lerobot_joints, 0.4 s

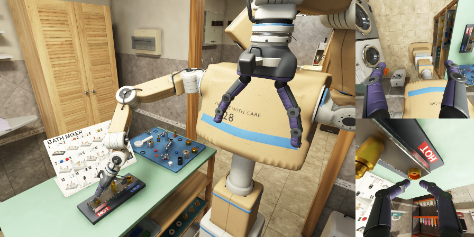R joints 72 47 -114 82 -44 -39 76, 454 -474 88, 38 -37 -85, 70 72 0, 19, tips 0 -18 146, 0 18 146. L joints 158 -11 -146 68 -56 85 -111, 386 120 595, 1 0 -100, 0 -100 0, 126, tips 0 75 146, 0 -74 147. Torso joints 668. Base. Camera 739 219 759, -71 -58 -40, -63 77 1
{"right_j1.pos": 72.2, "right_j2.pos": 47.2, "right_j3.pos": -113.5, "right_j4.pos": 81.9, "right_j5.pos": -44.5, "right_j6.pos": -38.6, "right_j7.pos": 76.2, "right_grip.pos": 15, "right_thumb_x.pos": 0.0, "right_thumb_y.pos": -18.1, "right_thumb_z.pos": 146.3, "right_index_x.pos": 0.0, "right_index_y.pos": 17.5, "right_index_z.pos": 146.2, "left_j1.pos": 158.0, "left_j2.pos": -10.6, "left_j3.pos": -146.1, "left_j4.pos": 67.9, "left_j5.pos": -56.3, "left_j6.pos": 84.8, "left_j7.pos": -111.2, "left_grip.pos": 100, "left_thumb_x.pos": 0.0, "left_thumb_y.pos": 74.5, "left_thumb_z.pos": 146.0, "left_index_x.pos": 0.0, "left_index_y.pos": -74.1, "left_index_z.pos": 146.5, "t1.pos": 667.6, "forward.pos": 0.0, "left.pos": 0.0, "turn_left.pos": 0.0}

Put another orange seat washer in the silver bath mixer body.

{"right_j1.pos": 74.7, "right_j2.pos": 51.4, "right_j3.pos": -112.2, "right_j4.pos": 88.5, "right_j5.pos": -48.8, "right_j6.pos": -39.8, "right_j7.pos": 78.1, "right_grip.pos": 16, "right_thumb_x.pos": 0.0, "right_thumb_y.pos": -18.4, "right_thumb_z.pos": 146.7, "right_index_x.pos": 0.0, "right_index_y.pos": 17.5, "right_index_z.pos": 145.9, "left_j1.pos": 158.1, "left_j2.pos": -10.6, "left_j3.pos": -146.0, "left_j4.pos": 68.0, "left_j5.pos": -56.4, "left_j6.pos": 84.8, "left_j7.pos": -111.2, "left_grip.pos": 100, "left_thumb_x.pos": 0.0, "left_thumb_y.pos": 74.5, "left_thumb_z.pos": 146.0, "left_index_x.pos": 0.0, "left_index_y.pos": -74.1, "left_index_z.pos": 146.5, "t1.pos": 667.6, "forward.pos": 0.0, "left.pos": -0.1, "turn_left.pos": 0.0}
